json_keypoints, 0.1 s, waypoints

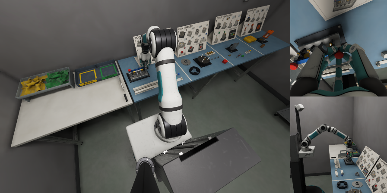R 686 -133 109, 0 0 -100, -96 -29 0, 20, tips 0 -17 147, 18 -6 146, 11 15 147, -10 15 146, -16 -4 146. Base. Camera 4 160 783, 46 -20 -87, -39 -92 0
{"arm": {"points": [685.5, -132.8, 228.7, 705.0, -127.3, 108.8, 666.8, -139.1, 108.7], "thumb": [0.0, -17.3, 146.6], "index": [17.8, -6.4, 146.1], "middle": [10.9, 15.3, 146.6], "ring": [-10.1, 14.7, 145.9], "little": [-16.3, -4.3, 146.4]}, "base": [0.0, 0.0, 0.000]}

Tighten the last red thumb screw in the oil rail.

{"arm": {"points": [685.8, -133.0, 228.7, 706.7, -132.1, 108.7, 665.2, -134.6, 108.7], "thumb": [0.0, -18.2, 146.5], "index": [18.4, -5.9, 146.1], "middle": [10.4, 15.9, 146.7], "ring": [-11.0, 14.6, 145.9], "little": [-17.2, -4.3, 146.3]}, "base": [0.0, -0.1, 0.000]}
